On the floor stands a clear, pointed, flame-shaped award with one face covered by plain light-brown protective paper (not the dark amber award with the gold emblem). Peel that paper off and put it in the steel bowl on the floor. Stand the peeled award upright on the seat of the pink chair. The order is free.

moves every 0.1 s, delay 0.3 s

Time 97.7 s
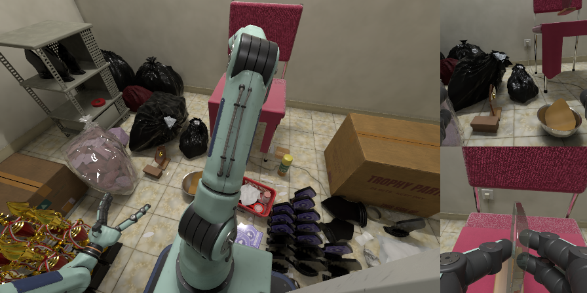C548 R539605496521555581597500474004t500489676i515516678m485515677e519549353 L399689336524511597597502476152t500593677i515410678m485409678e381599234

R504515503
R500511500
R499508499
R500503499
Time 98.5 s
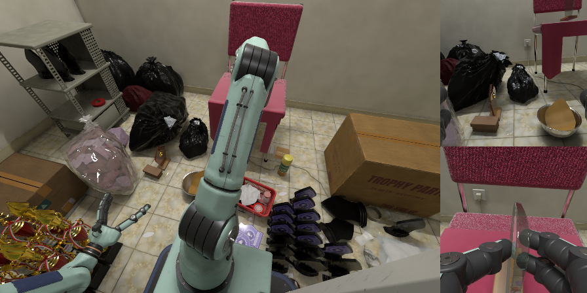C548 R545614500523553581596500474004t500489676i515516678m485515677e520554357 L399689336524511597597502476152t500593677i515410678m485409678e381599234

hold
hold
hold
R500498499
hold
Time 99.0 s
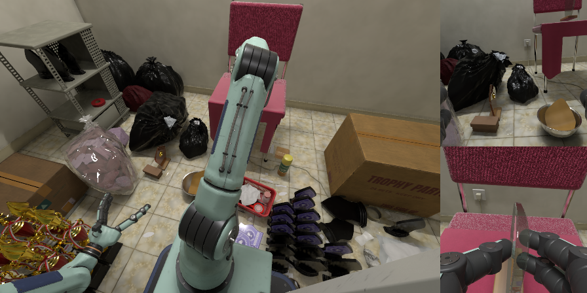C548 R544614500523553581596500473004t500489676i515516678m485515677e520554357 L399689336524511597597502476152t500593677i515410678m485409678e381600234

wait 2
R500504500
R500510500
R500511500
R500507500
R500504500e501502501
R501503499e502502501
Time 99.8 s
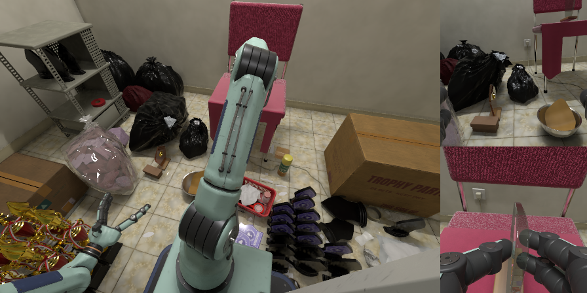C548 R544617500523553581596500473004t500489676i515516678m485515677e520555358 L399689336524511597597502476152t500593677i515410678m485409678e381599234

R501501499e501500500
hold
hold
hold
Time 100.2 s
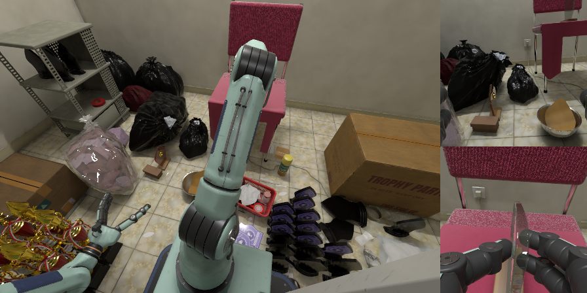C548 R544618503522553582597500474004t500489676i515515678m485515677e520554361 L400688337523511597597502477152t500593677i515410678m485409678e382598236

hold
hold
R500501500
R500503500
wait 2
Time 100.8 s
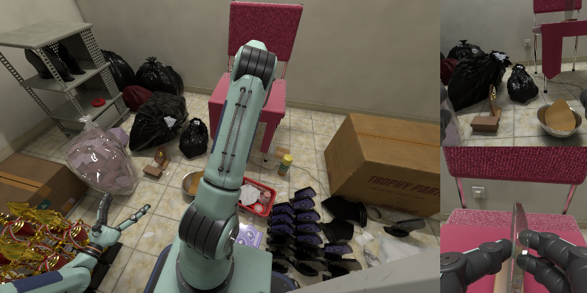C548 R545619500523553582596500474004t500489676i515515677m485515677e520555359 L399689336524511597597502476152t500593677i515410678m485409678e381600234

hold
R500503499
R500504499
hold
R500504500
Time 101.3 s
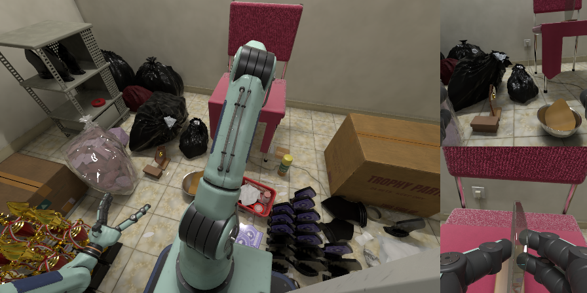C548 R545620500523553582596500474004t500489676i515515677m485515677e519555359 L399689336524511597597502476152t500593677i515410678m485409678e381600234

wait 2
R500504500t500513494i500489496m500488495
Rt500499500i500499500m500499500
Ri500501500m500501500
hold
Rt500500499i500501500m500501500
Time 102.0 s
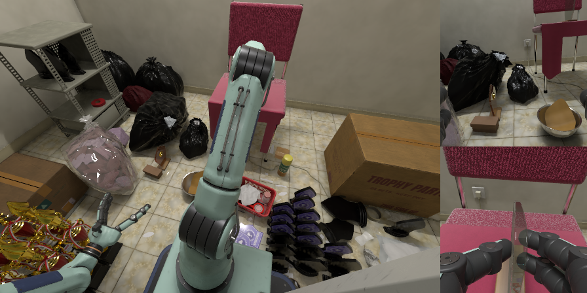C548 R544620500523553582596499474004t500489676i515515677m485515677e519555359 L399689336524511597597502476152t500593677i515410678m485409678e381600234

Ri500501500m500501500
Rt500496500i500505500m500505500
Rt500488500i500509500m500509500
Rt500482500i500512500m500512500
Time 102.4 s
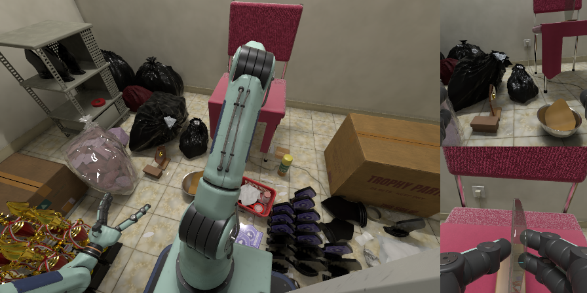C548 R544621500523553582596500473008t500486676i515517678m485517678e519555359 L399689336524511597597502476152t500593677i515410678m485409678e381599234

Rt500485500i500512500m500512500
Rt500488500i500512500m500512500
Rt500491500i500512500m500512500
R500500500t500491500i500511500m500511500
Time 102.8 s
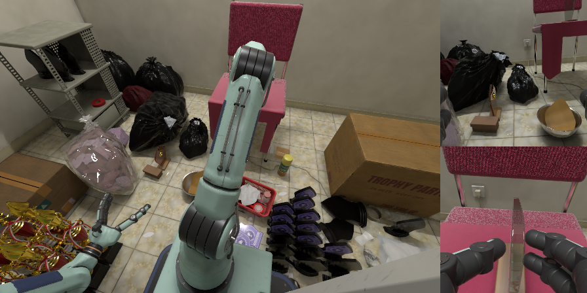C548 R545621500523553582596500473035t500470676i515528678m485528678e519555359 L399689336524511597597502476152t500593677i515410678m485409678e381599234

Ri500507500m500507500
Ri500503500m500503500
Ri500500501m500500501
Ri500499500m500499500
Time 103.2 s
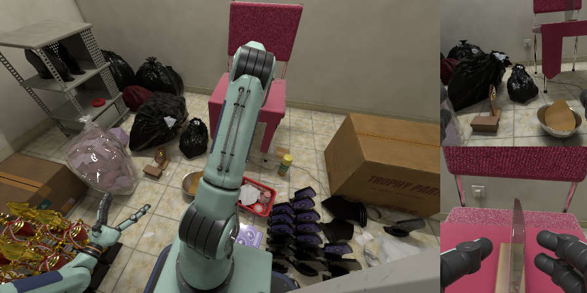C548 R545621500523553582596500473056t500461676i515540678m485540678e519555359 L399689336524511597597502476152t500593677i515410678m485409678e381599234

Ri500499500m500499500
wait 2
R500498498
R499497496
R497494492
R496491487
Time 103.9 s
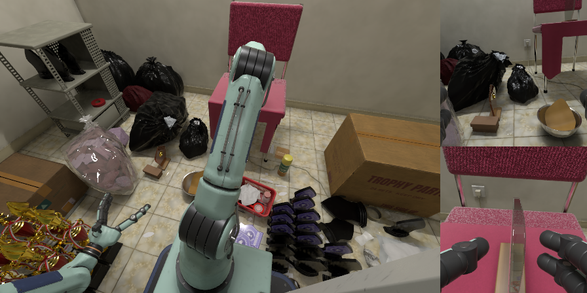C548 R545621499523553582596500473059t500459676i515541678m485541678e519555359 L399689336524511597597502476152t500593677i515410678m485409678e381599234

R495484480
R494479474
R491472470
R490467467
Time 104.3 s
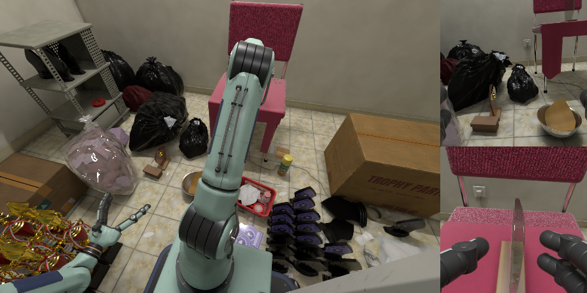C548 R543617494523553582596500473059t500459676i515541678m485541678e516550354 L399689336524511597597502476152t500593677i515410678m485409678e381600234

R490466467
R491470470
R492476476
R495483483
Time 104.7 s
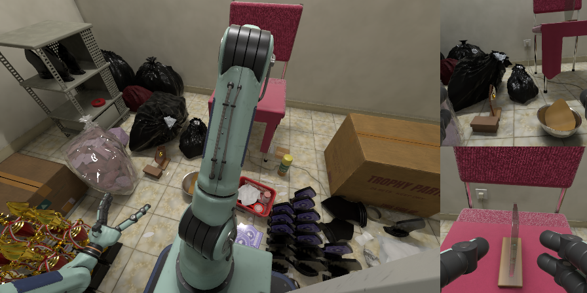C548 R539603480523553582596500473059t500459676i515541678m485541678e511538341 L399689336524511597597502476152t500593677i515410678m485409678e381600234

R496490490499500500500
R499496496
hold
hold
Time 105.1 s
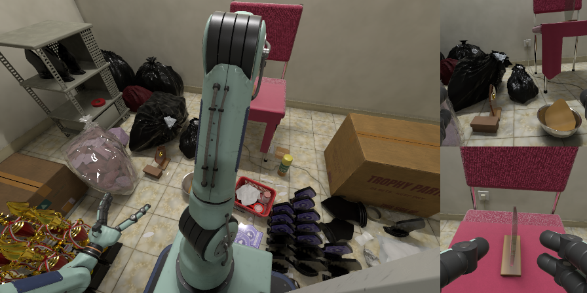C548 R537597473523553582596500473059t500459676i515541678m485541678e505533333 L399689336524511597597502476152t500593677i515410678m485409678e381600234

hold
hold
R500499500
hold
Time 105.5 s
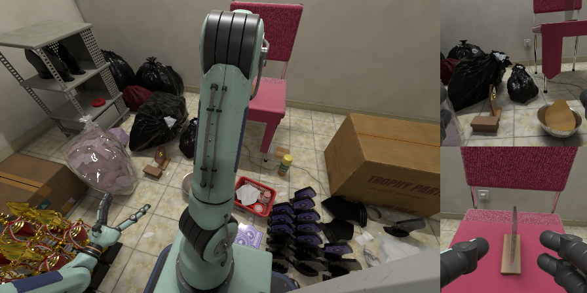C548 R537596473523553581596500473059t500459676i515541678m485541678e505533333 L399689336524511597597502476152t500593677i515410678m485409678e381599234

hold
hold
hold
hold
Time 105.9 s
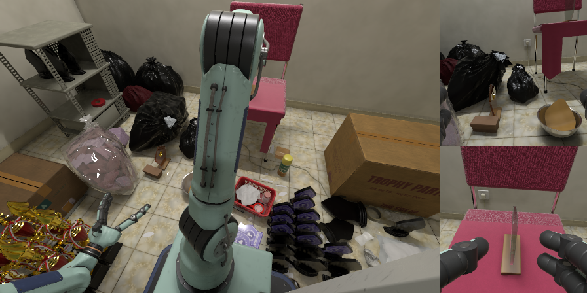C548 R537596473523553581596500473059t500459676i515541678m485541678e505533333 L399689336524511597597502476152t500593677i515410678m485409678e381599234

hold
hold
hold
hold
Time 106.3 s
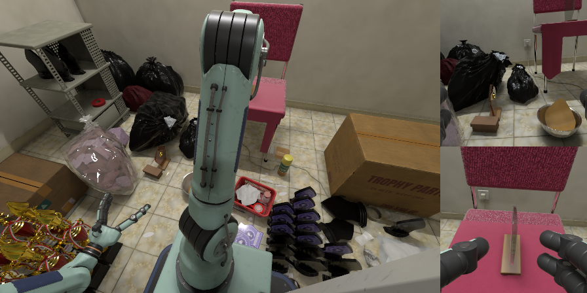C548 R537596473523553581596500473059t500459676i515541678m485541678e505533333 L399689336524511597597502476152t500593677i515410678m485409678e381599234

done
